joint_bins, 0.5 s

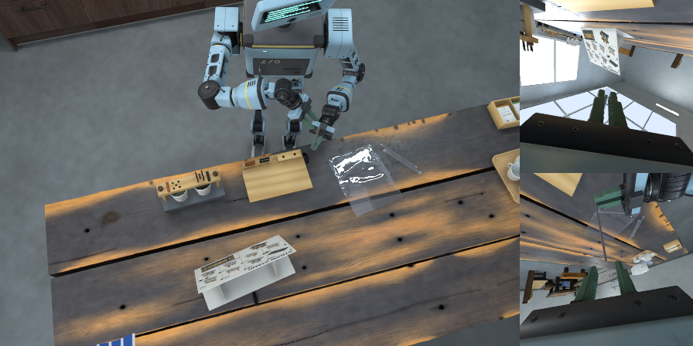R joints 108 13 -73 101 76 -66 25, 466 128 1163, 29 64 -71, -91 42 1, 32. L joints 7 26 -19 124 1 -14 19, 468 159 946, 91 -42 0, 42 91 0, 9. Torso joints 470. Base. Camera 1390 -88 2741, -40 0 -92, -1 100 0

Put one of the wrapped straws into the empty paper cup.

125 119 119 117 122 138 127 40 128 128 128 128 128 128 128 14 128 128 128 128
